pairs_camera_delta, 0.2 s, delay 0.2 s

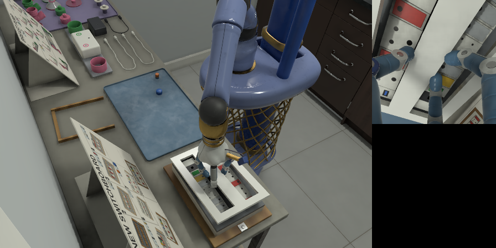R 82 155 999, 5 75 66, -88 34 -32, 37, tips 0 -35 147, 21 11 144, -16 12 145. Base. Camera 927, 5 -67 -74

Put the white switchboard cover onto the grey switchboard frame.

position x=+0 y=+1 z=+2 rotation rx=-0.5 ry=-0.2 rz=+0.1 grip=-15 thumb thumb_x=+0 thumb_y=+22 thumb_z=-8 index index_x=+0 index_y=-9 index_z=-2 middle middle_x=+3 middle_y=-16 middle_z=-5 | base forward=+0 left=+0 turn_left=+0.0
